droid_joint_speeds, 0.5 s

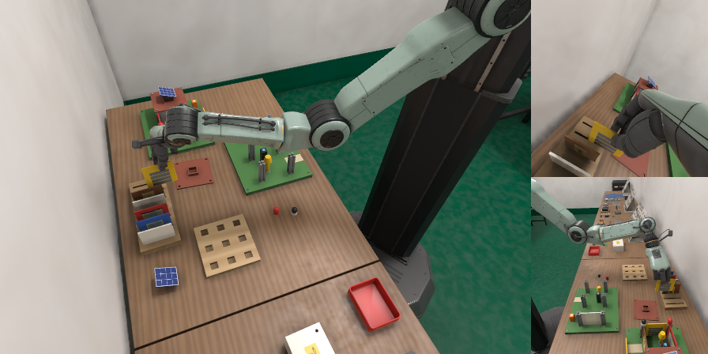R joints 42 41 63 -34 -84 80, 556 -564 941, 20 -11 -97, -50 -87 0, 0, tips 20 47 148, 30 65 150, 8 65 150, -14 50 69. Torso joints 680. Base. Camera 914 95 1675, -52 -41 -75, -63 78 1

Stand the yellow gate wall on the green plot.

[0.00, -0.46, 0.94, -0.04, -0.39, -0.25, 1.00, 0.000, 0.000, 0.000, 0.000, 0.000, 0.000, 0.000, 0.000, 0.000, 0.000, 0.004, -0.001, 0.000, 0.000, 0.000, 0.000]
